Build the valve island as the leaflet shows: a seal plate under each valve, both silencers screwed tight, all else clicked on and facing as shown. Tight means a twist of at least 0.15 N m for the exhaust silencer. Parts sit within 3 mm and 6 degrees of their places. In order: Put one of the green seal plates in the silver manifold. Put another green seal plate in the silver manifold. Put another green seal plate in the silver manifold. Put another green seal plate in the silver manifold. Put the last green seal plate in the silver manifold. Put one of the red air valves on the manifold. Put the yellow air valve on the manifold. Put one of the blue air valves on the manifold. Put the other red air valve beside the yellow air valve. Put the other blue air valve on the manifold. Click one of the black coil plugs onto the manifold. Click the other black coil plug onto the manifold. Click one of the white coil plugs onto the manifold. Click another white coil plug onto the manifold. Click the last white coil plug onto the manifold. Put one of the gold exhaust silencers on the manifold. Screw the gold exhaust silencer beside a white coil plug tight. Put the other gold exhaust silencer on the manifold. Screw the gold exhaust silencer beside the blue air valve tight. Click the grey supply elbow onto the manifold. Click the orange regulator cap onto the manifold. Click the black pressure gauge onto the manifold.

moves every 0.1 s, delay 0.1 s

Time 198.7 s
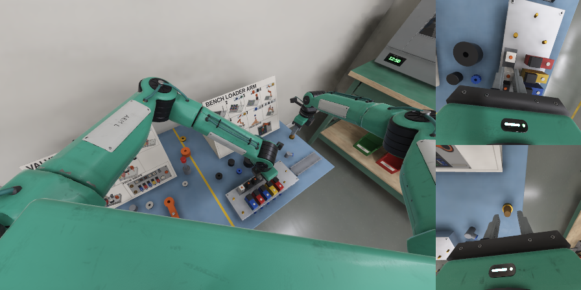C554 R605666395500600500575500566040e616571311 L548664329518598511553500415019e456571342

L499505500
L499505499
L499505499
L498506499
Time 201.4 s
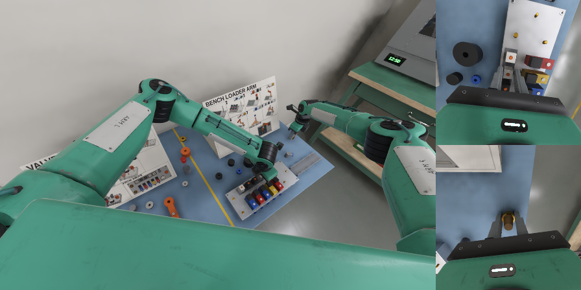C554 R605677396500600500575500566027e610580312 L548662329518598511553500415025e455570342

L500487499
L499492499
hold
L499498499
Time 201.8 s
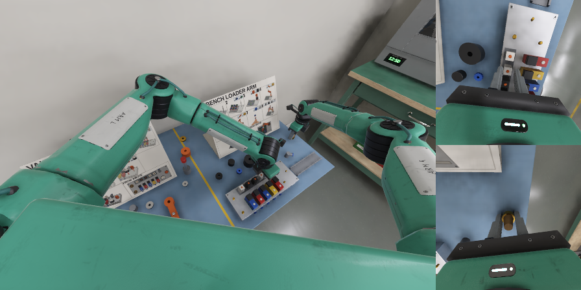C554 R605677396500600500575500566027e610580312 L548658329518598511553500415025e455568343

hold
hold
R499490498 L492491500500500500516
R498478497500499500500 L483482501e485485504
R493464492501495500500e518473496 L468475503501501500500e471477506
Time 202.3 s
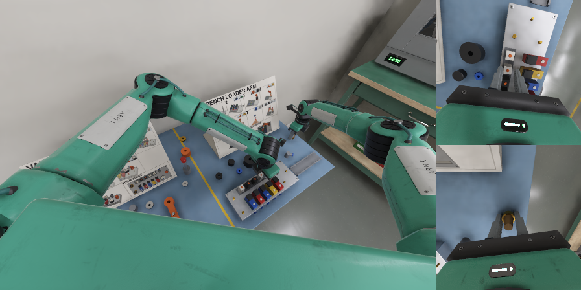C554 R605675395500600500575500566027e612577311 L546656329518598511553500415040e451565343

R485459484501489500500 L454471504501503501500e457473506
R474467473500480500500 L445470507501503501500
R465479464499472500500 L442470509501503502500
R458489459499468500500e514484490 L441471509502503502500e443473495
